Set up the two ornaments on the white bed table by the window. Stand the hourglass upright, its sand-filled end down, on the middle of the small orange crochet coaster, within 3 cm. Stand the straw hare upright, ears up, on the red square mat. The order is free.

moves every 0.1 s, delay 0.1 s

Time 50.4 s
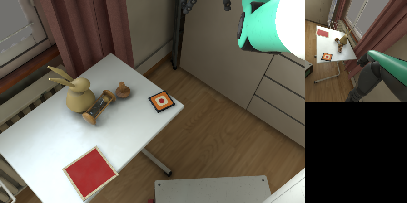C556 R543653450500600500400500494119t521486652i530630654m506630655

hold
R493500496499502501500t500506501i500494501m500494500
R483502491498506501500t500511501i500489501m500488500
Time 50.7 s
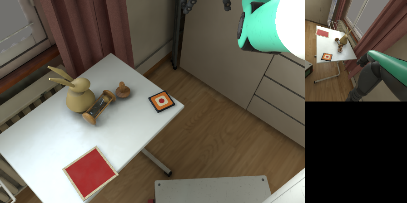C556 R541653449499600499400499497116t521490653i530625655m506627654

R474504486497510502500t500511501i500488500m500488500
R466504482497513503500t500512500i500489500m500488500
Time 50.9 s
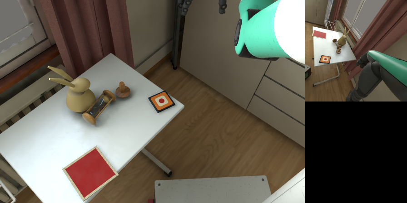C556 R534654446498600497400498506099t521498653i530617655m506618654

R461505479496514503500t500505501i500498500m500499500
R456506477495515504500t500516501i500492501m500495500
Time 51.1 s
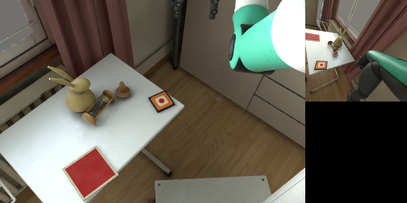C556 R525655440495600494401496517093t521502654i530615655m506616655

R455506476495517504500t500503500i500497500
R455506475495517504500t500509500i500493500m500495500
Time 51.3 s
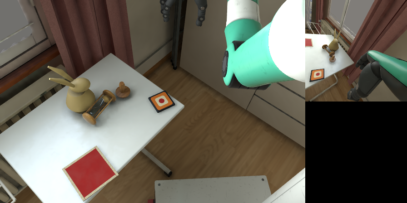C556 R517656436493599492404495527082t521509654i530610655m506613654

R455506475495516504500t500495499i500501499m500498500
R454507475495517504500
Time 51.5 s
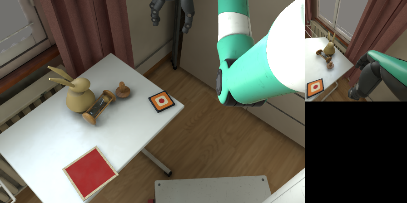C556 R505658429488599488410494542082t521508654i530609655m506611655

R455507475496517505500
R455506475496516505500i500501500
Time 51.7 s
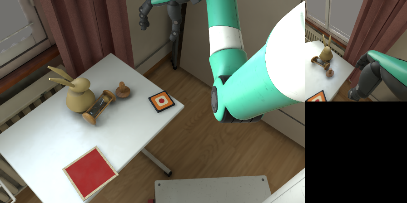C556 R495659423483598487416493554086t521505653i530611654m506611655

R455506475495516504500
R455506475495517504500
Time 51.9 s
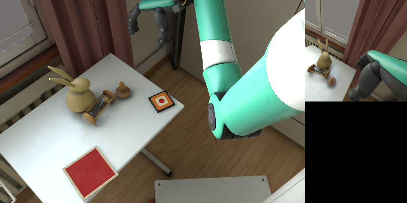C556 R487660419480597485422494562086t521505653i530611654m506611655

R455506475496517504500
R454506475496517504500
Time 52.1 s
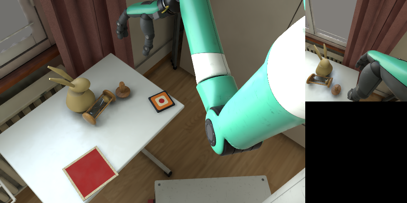C556 R474662412475596485433494574086t521505653i530611654m506611655

R455506475496516505500
R457506475496516505500
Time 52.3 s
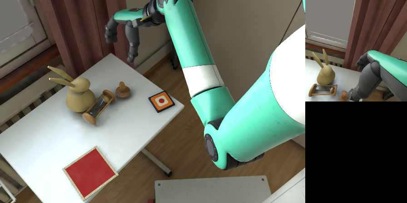C556 R464663406470594485443495582086t521505653i530611654m506611655

R460506477496515504500
R463505479496514503500
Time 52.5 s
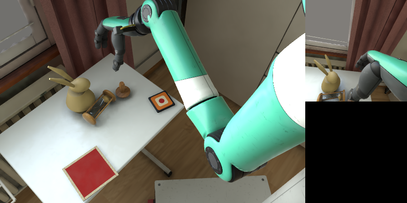C556 R455664401466593485453497588086t521505653i530611654m506611655

R468505482497512503500
R471504484498510503500
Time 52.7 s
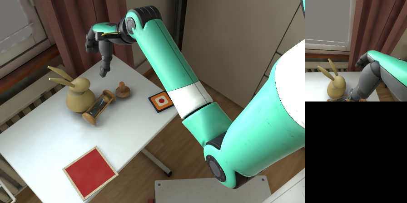C556 R448665397463592486461498592086t521505653i530611654m506611655

R476503486498509503500
R480503489498507502500
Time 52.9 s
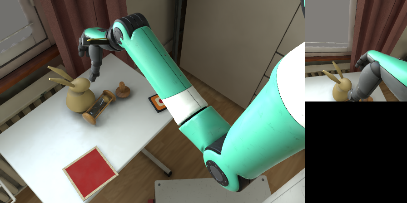C556 R443666394461591487468499595086t521505653i530611654m506611655

R487502493498504501500
R495500497499502501500
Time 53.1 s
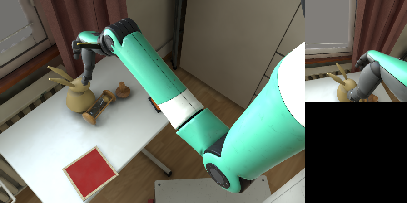C556 R441666393460591487470500595086t521505653i530611654m506611655

hold
R500500500
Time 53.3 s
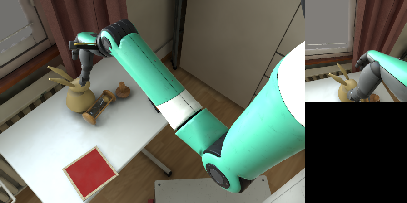C556 R441666393459591487470500595086t521505653i530611654m506611655

Rt500501500i500498500
R499507500t500505500i500494500m500495500
R496517499
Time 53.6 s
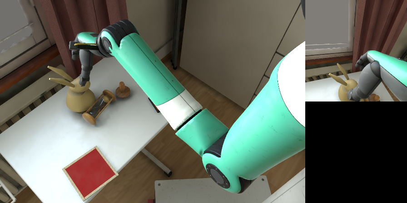C556 R441667393459591487470500595083t521506653i530609654m506610655

R495524497t500505500i500494500m500495500
R494525497t500504500i500494500m500495500
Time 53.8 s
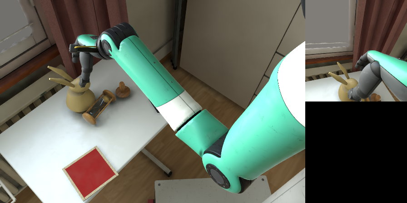C556 R440671392460591487470500595077t521509653i530606654m506607655

R494524498t500504500i500494500m500495500
R494521499t500504500i500495500m500495500
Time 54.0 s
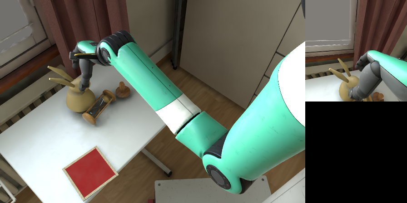C556 R438677392460591487470500595072t522511653i530602654m506604655

R496516499t500504500i500495500m500495500
R497513499t500504500i500495500m500495500
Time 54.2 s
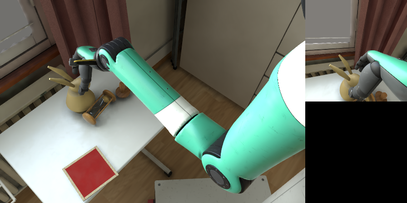C556 R437682391460591487470500595065t522514653i530598654m506601655

R498508499t500504500i500495500m500495500
R499503500t500504500i500495500m500495500
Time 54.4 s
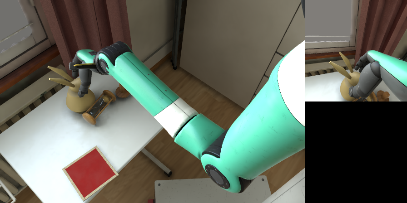C556 R437684391460591487470500595061t522516653i530596654m506598655

Rt500504500i500495500m500495500
Rt500504500i500496500m500495500
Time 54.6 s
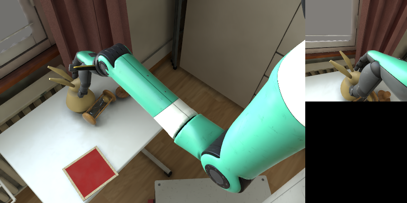C556 R436684391459591487470500595054t522519653i530592654m506594655

Rt500504500i500496500m500495500
Rt500504500i500496500m500495500
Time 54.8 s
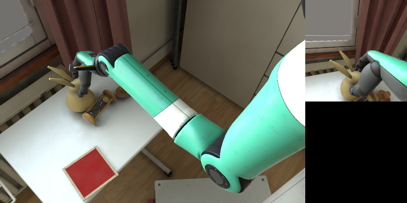C556 R437684391459591487470500595050t522520653i530590654m506592655

Rt500504500i500496500m500495500
Rt500505500i500496500m500495500
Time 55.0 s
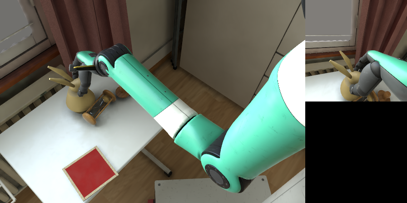C556 R437684391459591487470500595045t522522653i530587654m506589655

Rt499500500i500496500m500499500
Rt500503500i500499500m500499500
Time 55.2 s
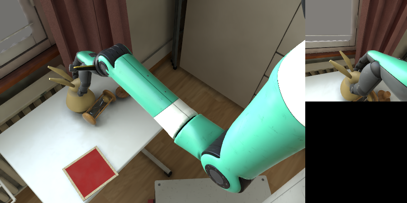C556 R437684391459591487470500595043t522523653i530586655m506587655

Rt500509499i500497499m500497499
Rt501515497i500494498m500495498
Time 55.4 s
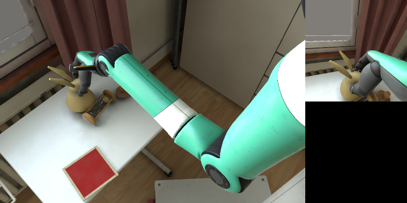C556 R437684391459591487470500595043t521523654i530586655m506588655

Rt501515497i500492498
Rt501515497i500490498m500493498
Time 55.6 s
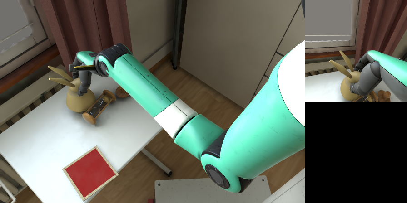C556 R437684391459591487470500595041t522525653i530585654m506587655

hold
R500493500
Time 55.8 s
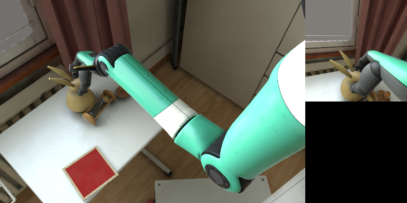C556 R437684391460591487470500595041t522525653i530585654m506587654

R500483500i500491498
R500472500500499500500
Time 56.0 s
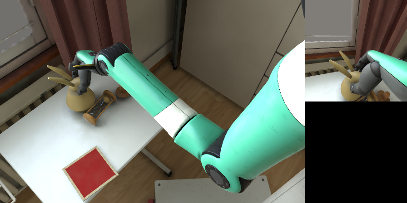C556 R437679391459591487470500595041t522525653i530585654m506587654

R500463500500498499500
R501458495500495499500
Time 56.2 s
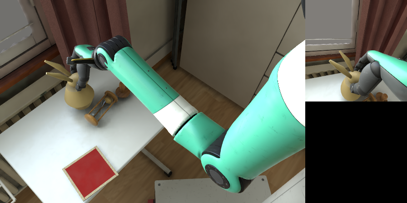C556 R437673391460591487469500595041t522525653i530585654m506587654

R502455486500492500500
R504465473499488500500
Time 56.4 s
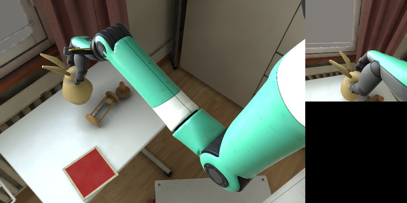C556 R437663388461591485464499593041t522525653i530585654m506587654

R507483460499484500500
R508500452499481500500
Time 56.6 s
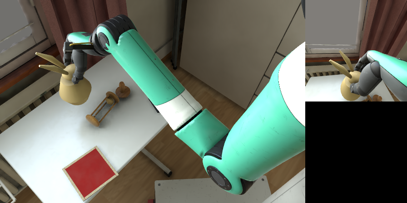C556 R440659377464591480450500587041t522525653i530585654m506587654

R509510449499481501500
R509515449499481501500
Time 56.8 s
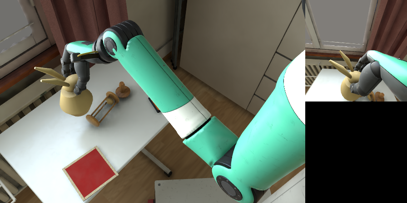C556 R441661368466591476441500581041t522525653i530585654m506587654

R509516449499481500500
R508516451499482500500
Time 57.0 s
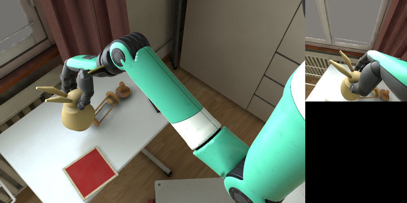C556 R444665354471591470428500569041t522525653i530585654m506587654

R508515452499482501500
R508513456499484501500
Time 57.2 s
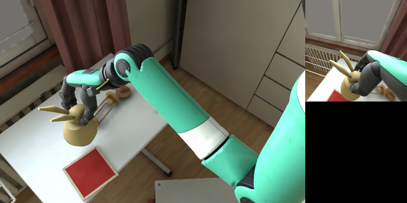C556 R447668344475591467420499560041t522525653i530585654m506587654

R507512460498486500500
R505515468498488500500
